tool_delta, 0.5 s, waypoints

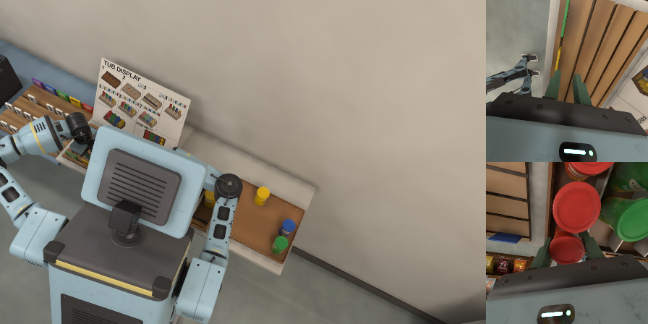R -162 1409 668, 2 100 0, 100 -2 -2, 54. L -427 1396 773, 0 100 1, 43 -1 90, 24. Base. Camera 2335, 13 86 49, 99 -14 0

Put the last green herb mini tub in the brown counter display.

R500500490500500500515 L500500500 B500500500
